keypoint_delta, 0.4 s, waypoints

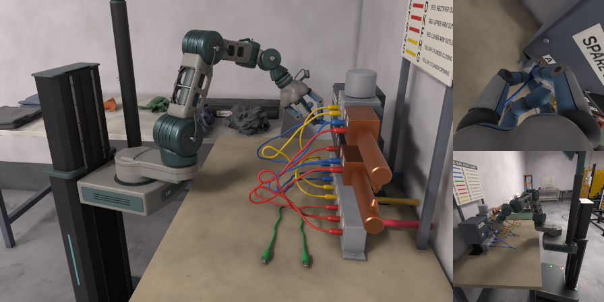R 294 425 1306, 60 79 -10, -17 0 -99, 3, tips 0 -11 158, 24 0 158, 0 11 157, 23 0 98. Base. Camera 601, -1 38 93, 100 2 0

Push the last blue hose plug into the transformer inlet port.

R504506496500500496502500505t500510495i499500500m500484490r500500501 B500500500
